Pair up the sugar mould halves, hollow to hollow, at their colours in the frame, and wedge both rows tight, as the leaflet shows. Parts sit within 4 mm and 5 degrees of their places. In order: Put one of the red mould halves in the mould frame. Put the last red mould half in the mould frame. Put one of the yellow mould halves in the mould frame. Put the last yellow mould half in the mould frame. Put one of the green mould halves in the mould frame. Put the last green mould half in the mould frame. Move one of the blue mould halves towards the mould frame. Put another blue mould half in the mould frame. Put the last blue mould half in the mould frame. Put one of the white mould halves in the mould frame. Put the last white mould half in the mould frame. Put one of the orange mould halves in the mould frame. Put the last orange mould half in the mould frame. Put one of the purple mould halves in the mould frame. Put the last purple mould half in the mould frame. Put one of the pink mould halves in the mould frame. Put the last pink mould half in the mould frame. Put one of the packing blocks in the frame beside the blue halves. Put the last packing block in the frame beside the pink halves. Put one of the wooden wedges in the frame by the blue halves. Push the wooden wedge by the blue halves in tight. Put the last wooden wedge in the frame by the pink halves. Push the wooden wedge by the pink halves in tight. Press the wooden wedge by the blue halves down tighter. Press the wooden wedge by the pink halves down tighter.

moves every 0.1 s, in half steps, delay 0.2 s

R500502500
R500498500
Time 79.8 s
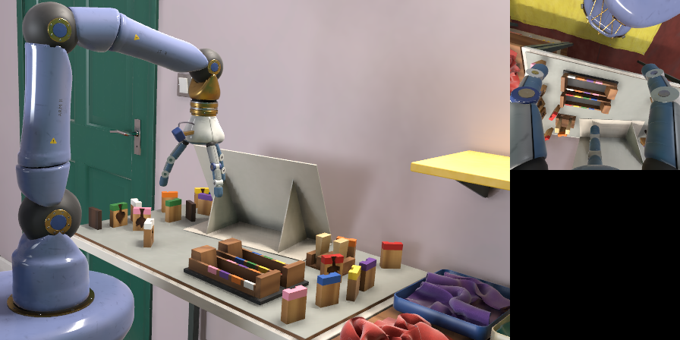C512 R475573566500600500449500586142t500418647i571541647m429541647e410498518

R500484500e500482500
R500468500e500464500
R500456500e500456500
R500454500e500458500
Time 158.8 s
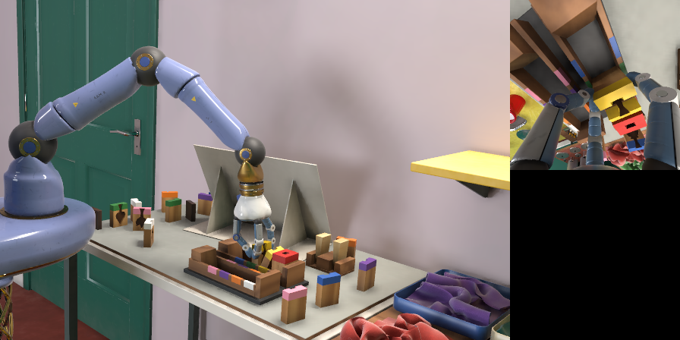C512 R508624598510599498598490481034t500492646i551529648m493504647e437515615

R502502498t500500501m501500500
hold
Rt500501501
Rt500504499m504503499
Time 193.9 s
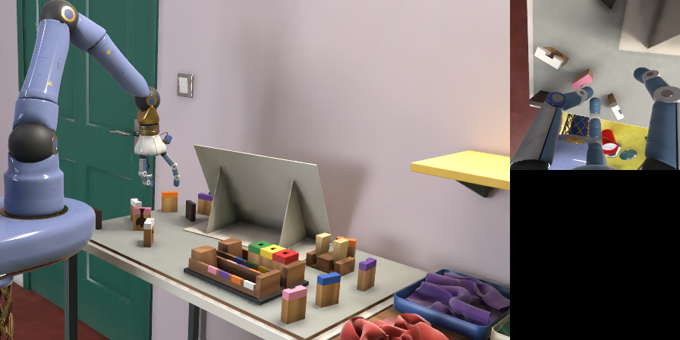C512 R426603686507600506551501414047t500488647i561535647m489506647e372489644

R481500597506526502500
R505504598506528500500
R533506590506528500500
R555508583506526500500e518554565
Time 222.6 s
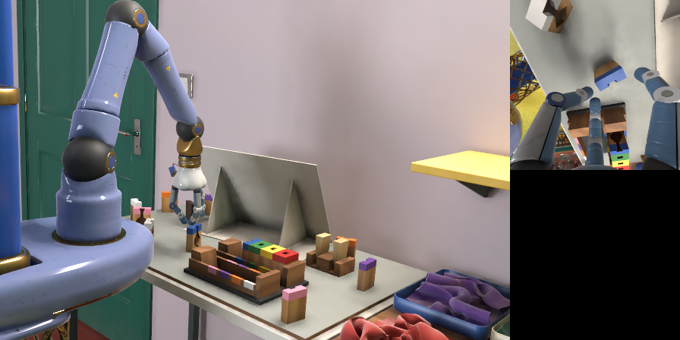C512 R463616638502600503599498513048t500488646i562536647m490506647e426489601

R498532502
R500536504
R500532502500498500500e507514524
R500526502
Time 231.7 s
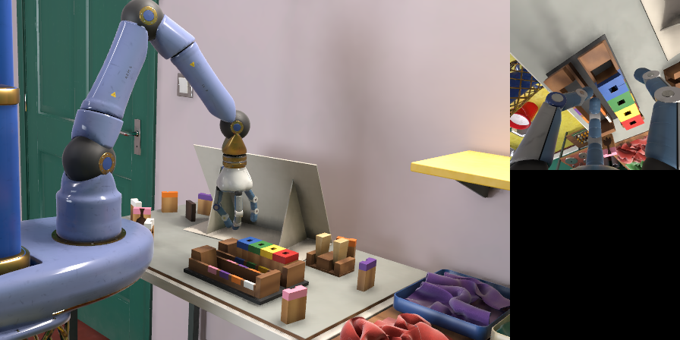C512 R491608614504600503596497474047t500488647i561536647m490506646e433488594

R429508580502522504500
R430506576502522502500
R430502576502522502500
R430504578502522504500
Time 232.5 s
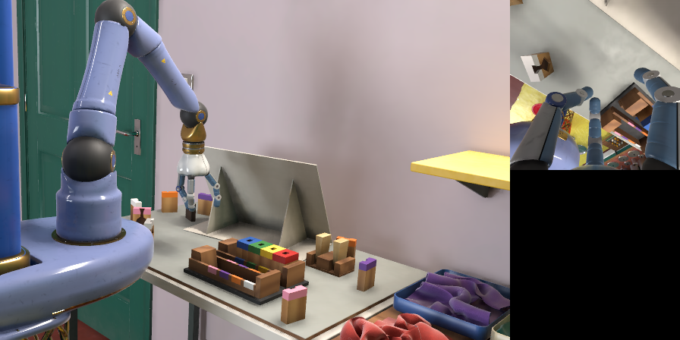C512 R460608648502600503582500443047t500488647i561536647m490506646e416490605

R429504582502522504500e456524536
R429504582502522504500
R429502582502522502500
R431504580502522502500
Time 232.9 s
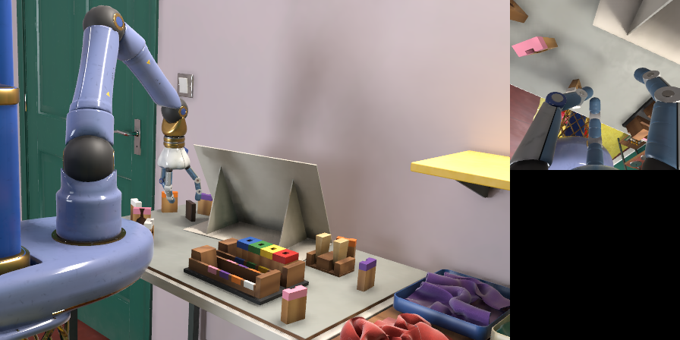C512 R442608667500600502570502429047t500488647i561536647m490506646e407495613

R433508580502522504500
R436510577502522504500
R438514571502520502500
R447518557500516502500
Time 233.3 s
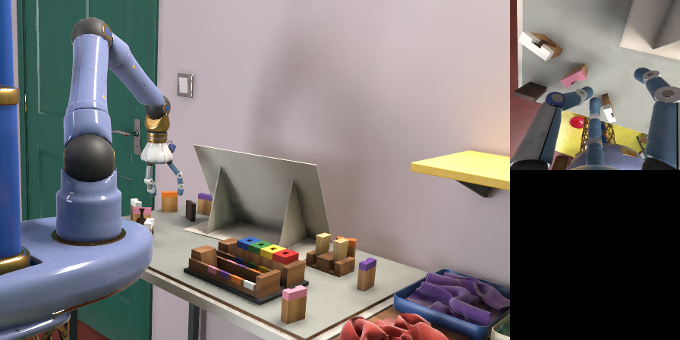C512 R429608682499600502559503419047t500488647i561536647m490506646e399503621

R457524546500514502500
R472524534502510500500
R483522525502506500500
R491514514
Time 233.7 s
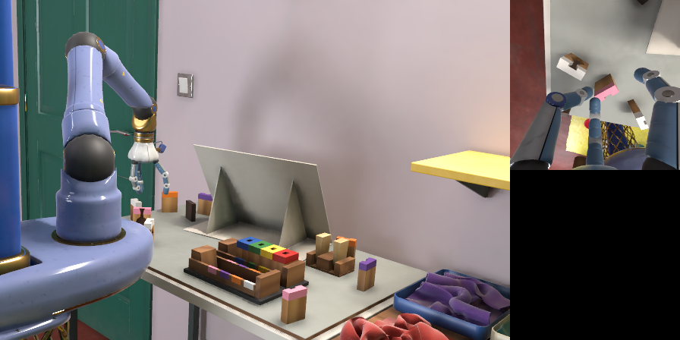C512 R418612694499600502549502413047t500488647i561536647m490506646e394511627

R498508506502502500500
hold
hold
Rt500496499i495497501
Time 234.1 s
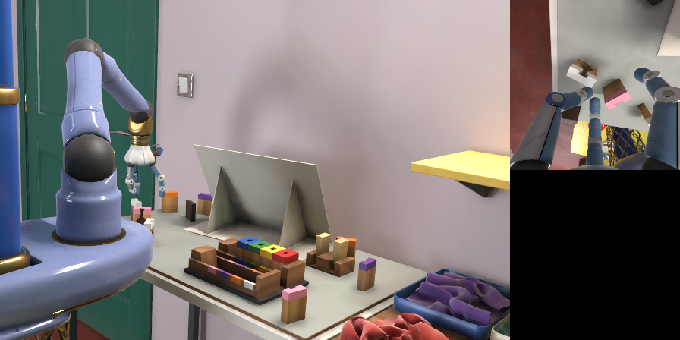C512 R416614697499600503547503412047t500488647i561536647m490506646e393512628

Ri492495502
Rt500489503i492495501
Rt500489503i492495501
Rt500489503i492495501
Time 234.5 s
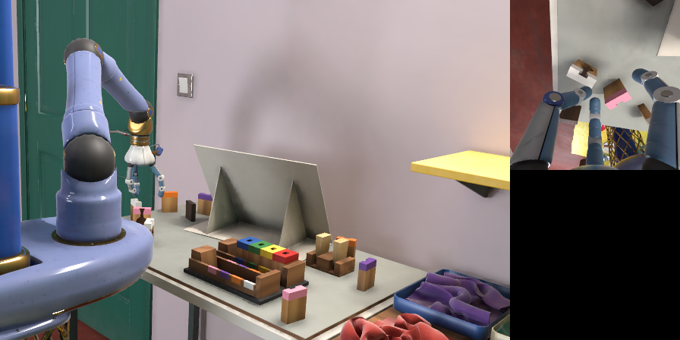C512 R417614697499600503547503412046t500482647i555532648m490506646e393512628

Rt500489502i493496501
Rt500489502i494496501
Rt500489502i494497501
Rt500488501i494497500
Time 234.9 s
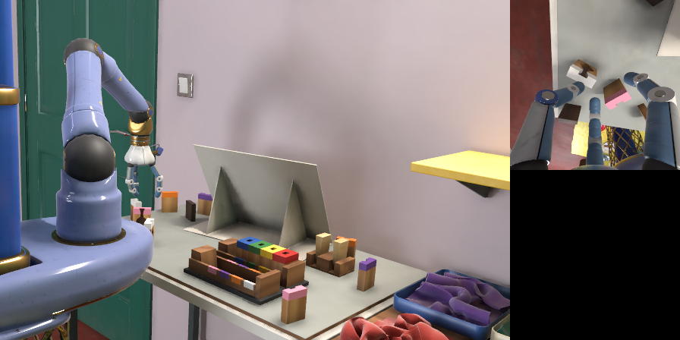C512 R417614697499600503547503412049t500469650i547527649m490506646e393512628

Rt500488501i494497501
Rt500488500i494497500
Rt500488500i495497501
Rt500488499i494497500
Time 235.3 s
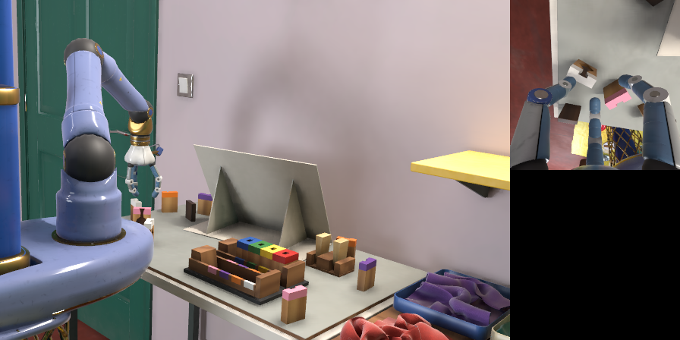C512 R417614697499600503547503412053t500454652i540523650m490506646e393512628

Rt500488498i495497500
Rt500489498i494497500
Rt500490498i495497500
Rt500490497i495497500
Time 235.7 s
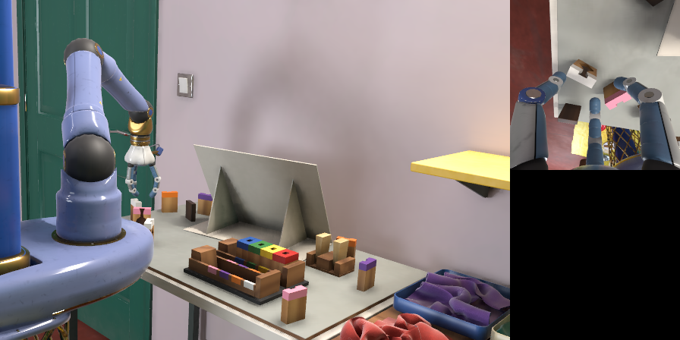C512 R417614697499600503547503412059t500439650i534520650m490506646e393512628

Rt500491497i495497499
Ri495497500
Rt500497499i495497500
Ri495497500
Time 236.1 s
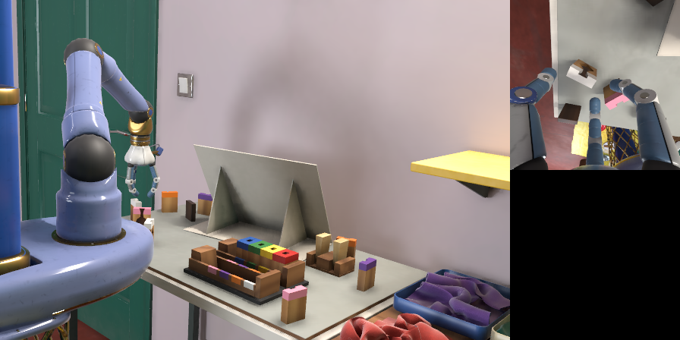C512 R417614697499600503547503412062t500427647i528516650m490506646e393512628

Rt500499500i494497499
Ri494496499
Ri494496499
Ri495497499
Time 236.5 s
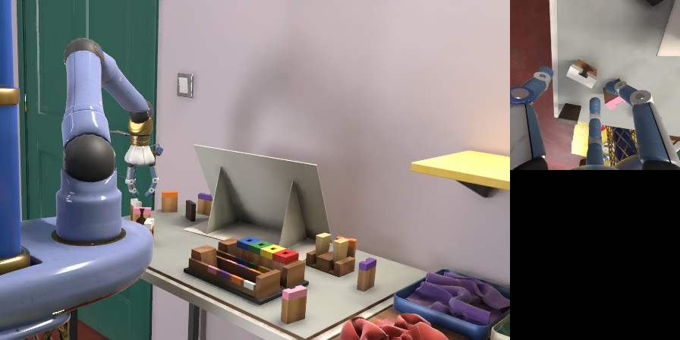C512 R417614697499600503547503412059t500425647i522513649m490506646e393512628

Ri494497499
Ri494497498
Ri494497498
hold
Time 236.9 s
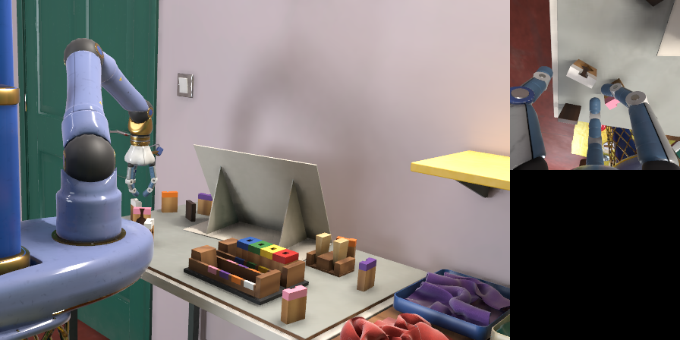C512 R417614697499600503547503412054t500425647i515509648m490506646e393512628

hold
R502518500i499499500
R506530498
R506534500
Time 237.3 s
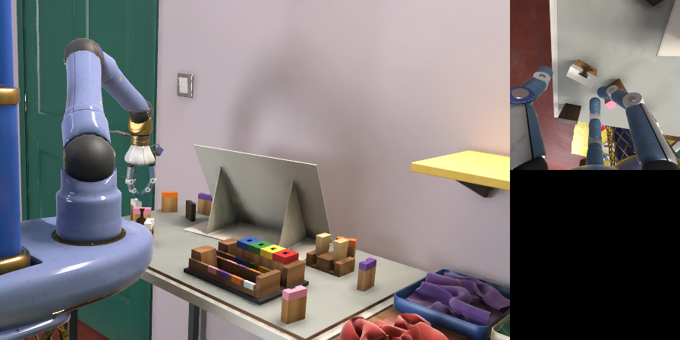C512 R417614697499600503547503412050t500425647i510506647m490506646e393513629

R504532500500500502500
R502528500
R500524502
R498520502
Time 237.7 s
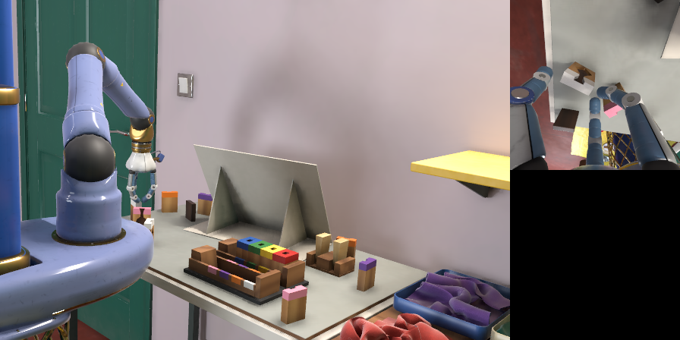C512 R418621697498600502547503412050t500425647i510506647m490506646e394515631

R498516502
hold
hold
hold
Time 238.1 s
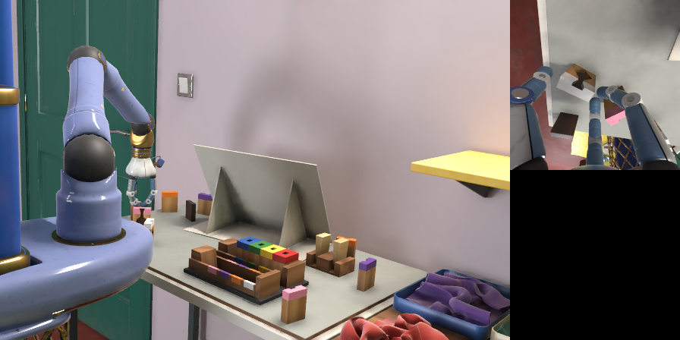C512 R417624697498600503547503412050t500425647i510506647m490506646e394517632

Rt500514503i497498500m503498500
R500504500
Rt500514502
Rt500514501
Rt500514500
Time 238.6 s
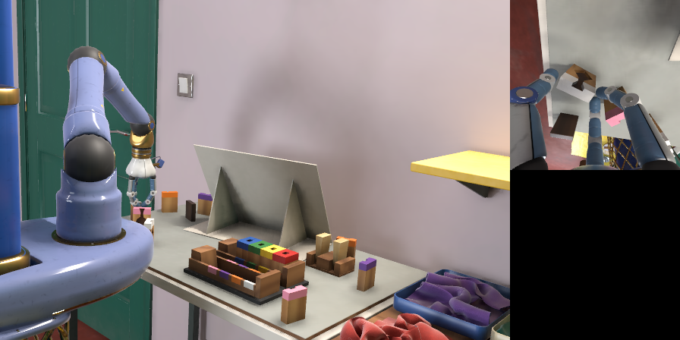C512 R417624697498600503547503412038t500438649i508505647m492504646e394517632

Rt500514500i498498499m502498500
Rt500514500i498495498m502496500
Rt500514500i497492497m501493500
Rt500515499i496491496m502491498
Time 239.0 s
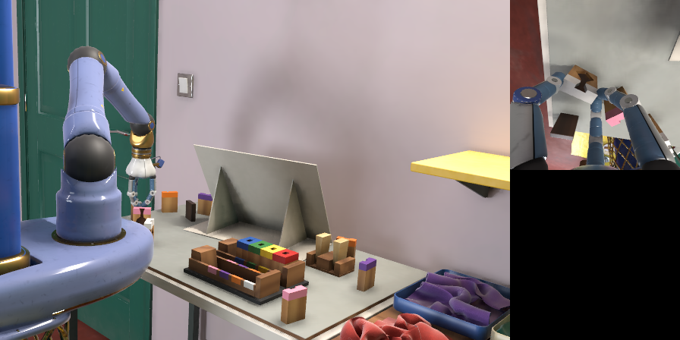C512 R417624697498600503547503412036t500444649i507507648m492507648e394517632

Ri496490496m503491497
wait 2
R500492498
R500476498
R500462500
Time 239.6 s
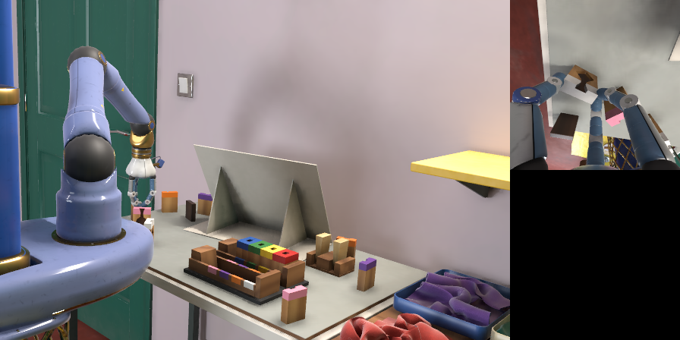C512 R417623697498600503547503412035t500444649i507507647m493507648e394516632

R502452500
R500438498500498500500
R502428492500496500500
R520432473500486500500
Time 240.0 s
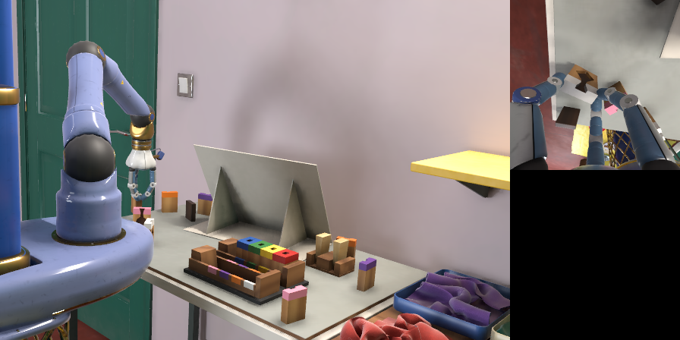C512 R417614697498600503547504412035t500444649i507507647m493507648e395511628

R541446450498476498500
R554470431498470498500
R560492421498466500500
R565502419498464500500
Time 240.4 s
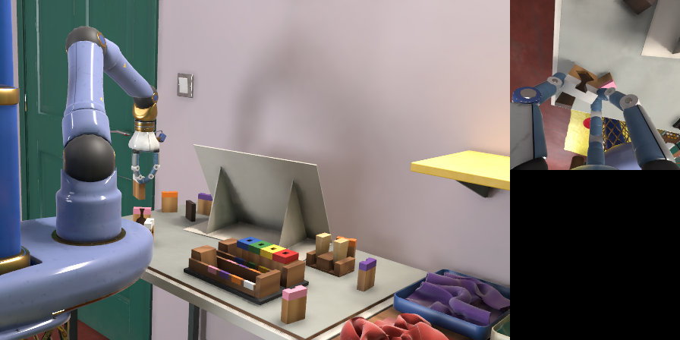C512 R423600689498600503558503418035t500444649i507507647m493507648e399501618

R567504418498464498500e530466460
R565504419498464498500
R562504421498464498500
R566506424498464498500
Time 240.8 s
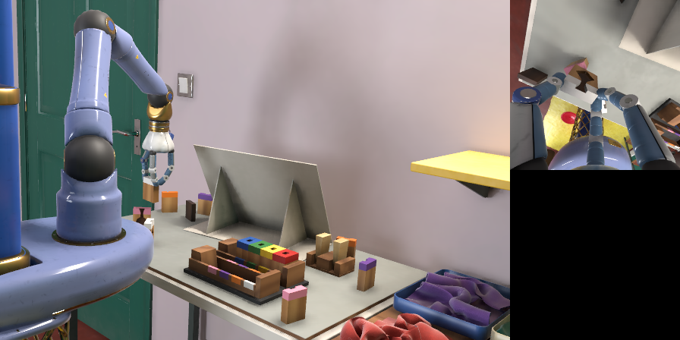C512 R437600672498600502577503436035t500444649i507507647m493507648e407493609

R564508423500464498500
R562506421498464500500
R562502421498464500500
R564502423498464498500
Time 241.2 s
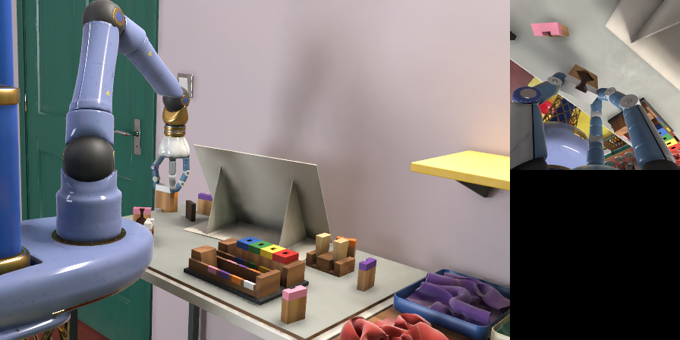C512 R451600656499600502591502460035t500444649i507507647m493507648e415488601

R564504425498464498500
R562504425498464498500
R562506425498464500500
R564510421498464500500
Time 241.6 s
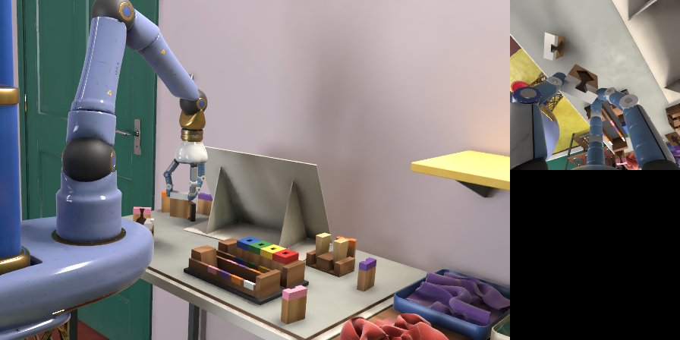C512 R465600639499600501599501486035t500444649i507507647m493507648e421486594

R565510419498464498500
R562506421498464498500
R562502423498464500500
R562500423498464500500
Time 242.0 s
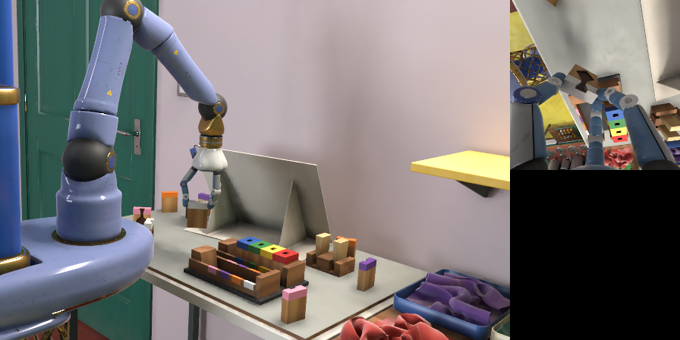C512 R479601623499600501599501513035t500444649i507507647m493507648e427485590

R562500421498464498500
R565500419498464498500
R565500419498464498500
R562504423498464500500e536512500
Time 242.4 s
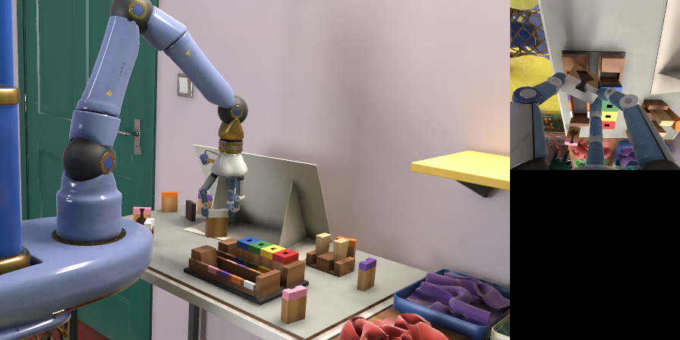C512 R494600604500600500591500542035t500444649i507507647m493507648e434486587

R560506425498464500500
R558512427498466500500
R556520429500468498500
R541534444500474498500
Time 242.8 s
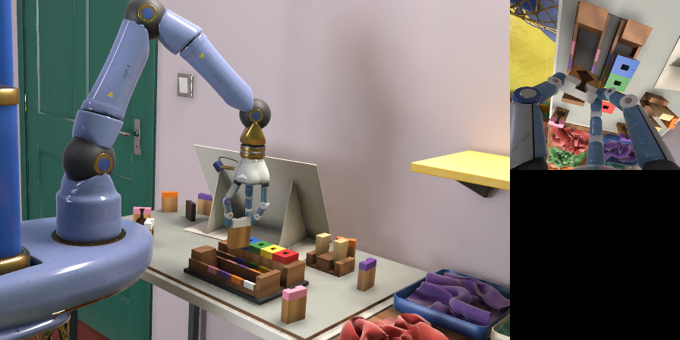C512 R506601590499600499579501562035t500444649i507507647m493507648e443489587

R524544463498484498500
R511544483498492498500
R504536494
R500522500
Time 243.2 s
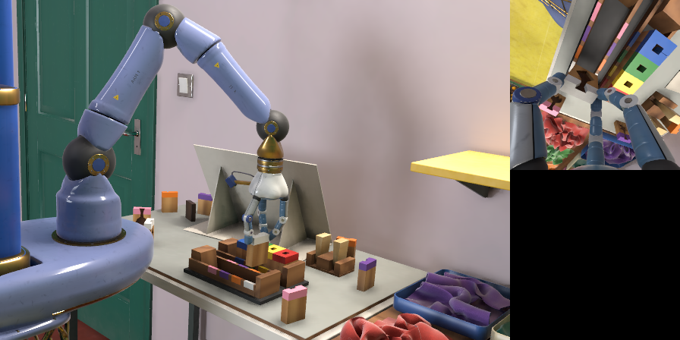C512 R514609579500600499567501574034t500444649i507507647m493507648e453493586

R500510502500500500500
hold
hold
R502502496500500498500
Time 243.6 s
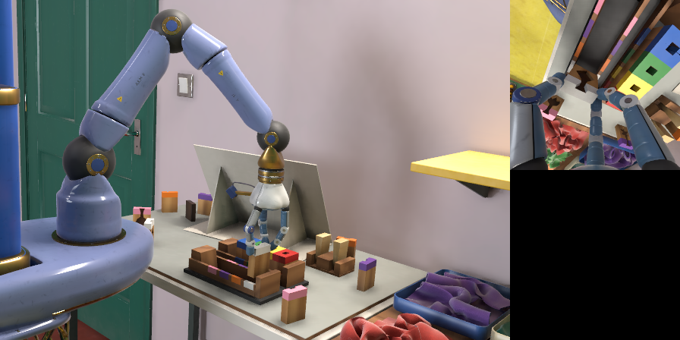C512 R514611579500600499567501574034t500444649i507507647m493507648e454494587

R502504492498500498500
R503504490498500498500
R504504492
R504508496500500498500
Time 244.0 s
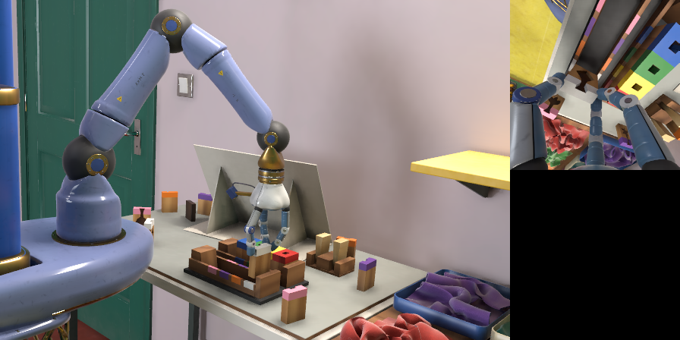C512 R515611578501600498567500574034t500444649i507507647m493507648e454494587

R502512498
hold
hold
hold
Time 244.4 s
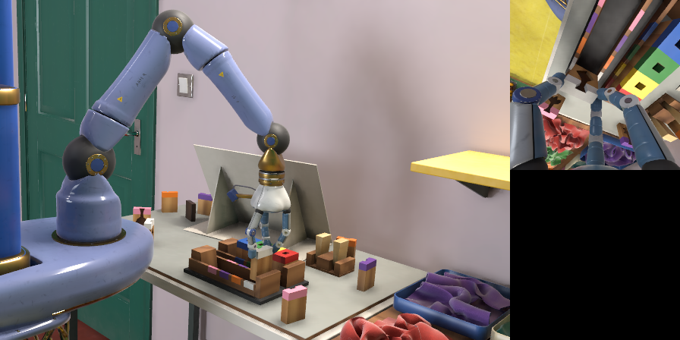C512 R515612577502600498567500574034t500444649i507507647m493507648e455494586

R498508502
R498514502
R500514502
R500514500
R502518500
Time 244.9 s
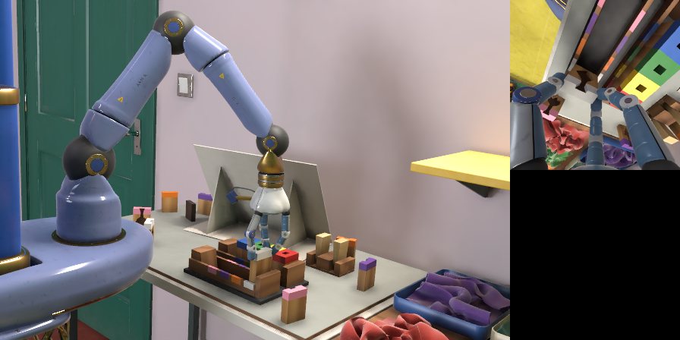C512 R515614578502600498567500574034t500444649i507507647m493507648e456495587

R502520500
R502522500
R500522498
R502518498
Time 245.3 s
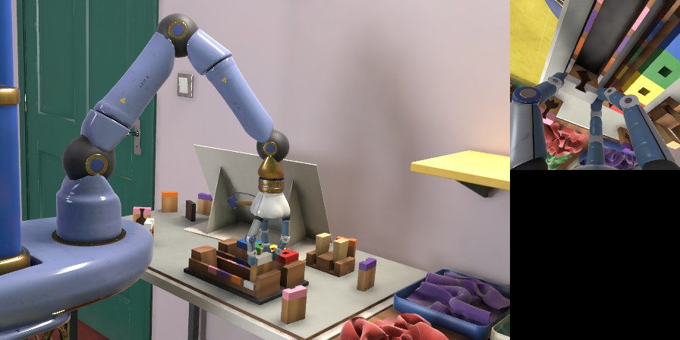C512 R515618578502600498567500574034t500444649i507507647m493507648e458496587

R502514498
R502510498
R502508498
R502506498
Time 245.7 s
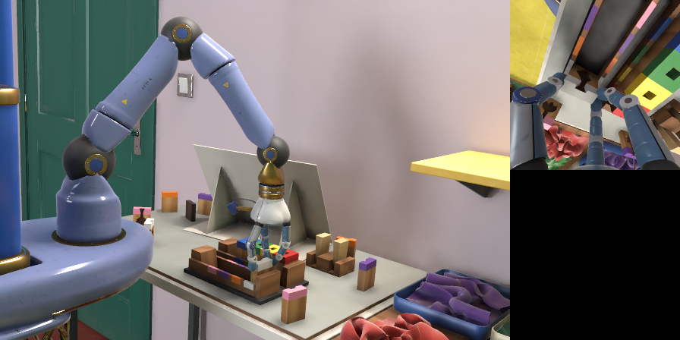C512 R516620577502600498567500574034t500444649i507507647m493507648e460498587

R500508498
hold
hold
hold
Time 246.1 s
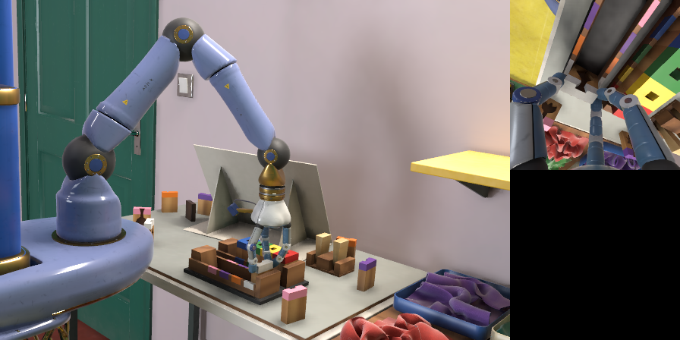C512 R516621577502600498567500574034t500444649i507507647m493507648e461498587

Rt500489499i503502500m498501500
Rm497502500
Rt500488498i503502500
Rt500489497i503502500
Rt500492498i502500500m499500500
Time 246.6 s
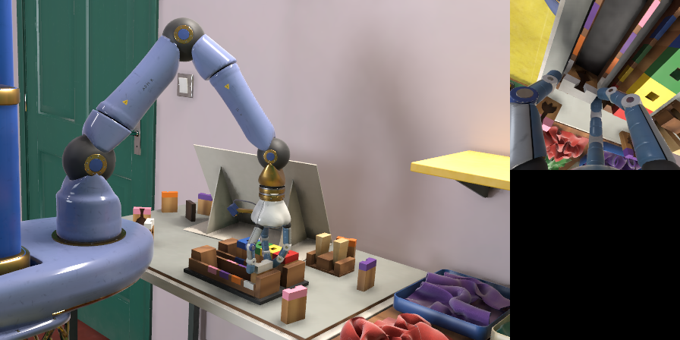C512 R516621577502600498567500574045t500434648i509508647m491508648e461498587

Ri501499500m499499499
Rt500501501
Rt500503501m499499499
hold
hold
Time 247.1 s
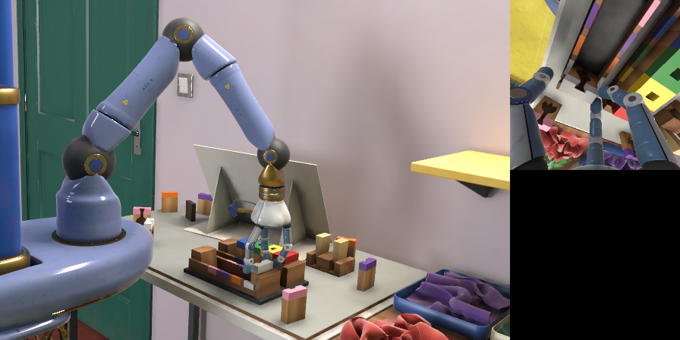C512 R516621577502600498567500574051t500427646i511508647m489508647e461498587

R502498502
R502492504
R500482504
R498474502i501499500
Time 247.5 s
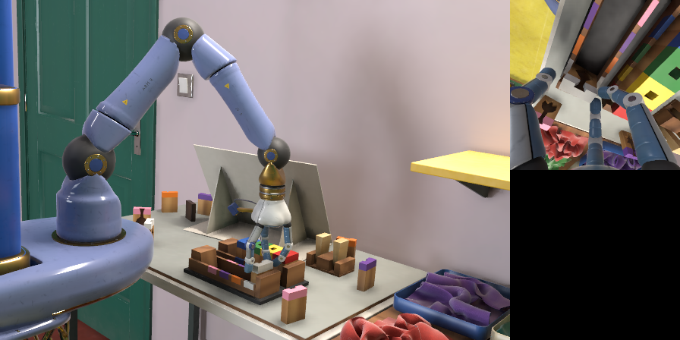C512 R516620577502600498567500574049t500429647i511508647m489507647e460498587

R498462502t500501500
R496458504
R477466523498494500500
R453478547498488502500
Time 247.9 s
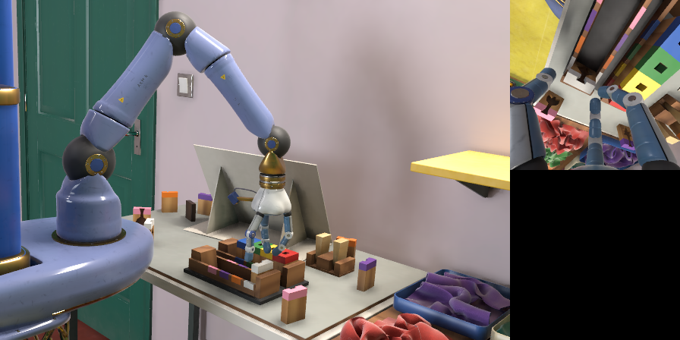C512 R516611578502600498567500574049t500430647i512507647m489507647e454494586

R436490567500484502500e447478513
R430500576500484502500
R426506578500482502500
R426506576500482502500
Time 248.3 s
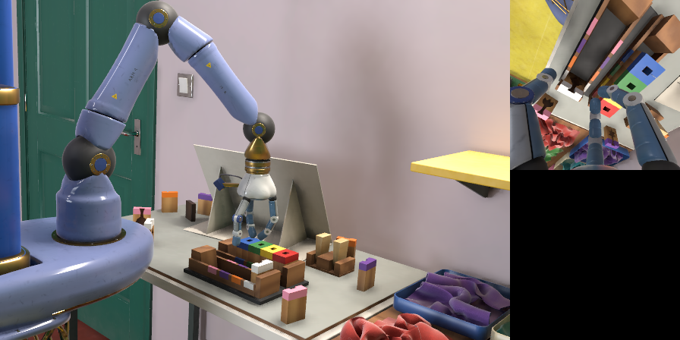C512 R503608591502600498559500581049t500430647i512507647m489507647e443489588

R428506572500482502500
R430504570500482502500
R432504570500482502500
R432506570500482502500
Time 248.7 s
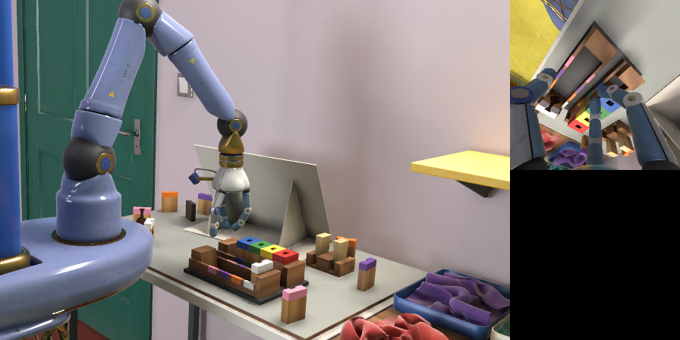C512 R487608606502600497547501588049t500430647i512507647m489507647e434486589

R428506572500482504500
R426504572500482504500
R424506572500482502500
R422506572502482502500
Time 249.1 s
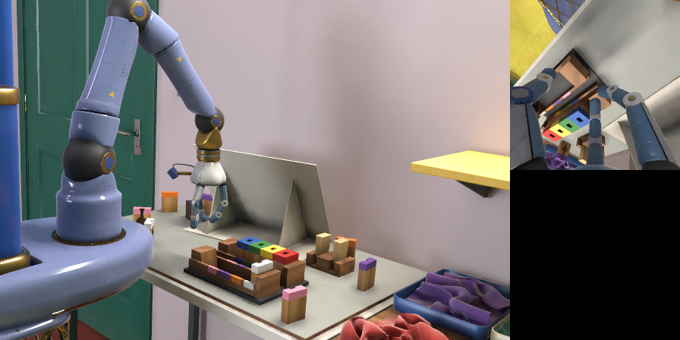C512 R472609622501600497535503594049t500430647i512507647m489507647e428485591

R422502570502482502500
R422500570500482502500
R426502572500482502500
R430504572502482502500
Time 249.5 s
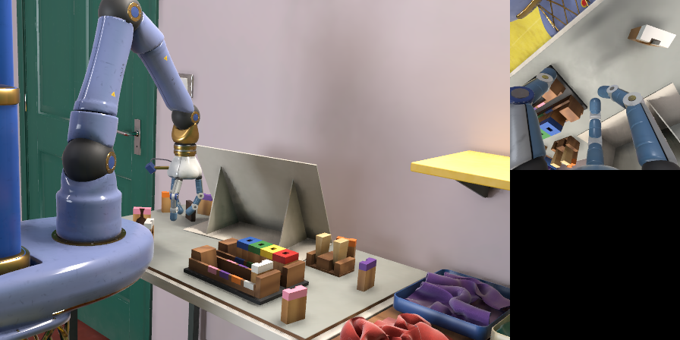C512 R455609637501600496522503597049t500430647i512507647m489507647e423486594

R434508570502482504500e478512537
R438514567502482504500
R447526557500484502500
R459534544500486502500
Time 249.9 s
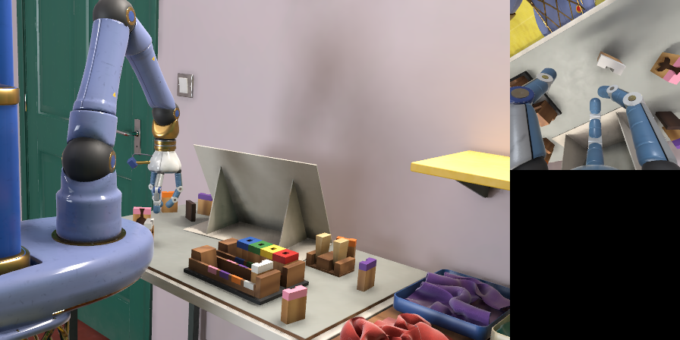C512 R440610652500600496509503600049t500430647i512507647m489507647e418488602

R472534531502490502500
R481530521502492500500
R491518510
hold
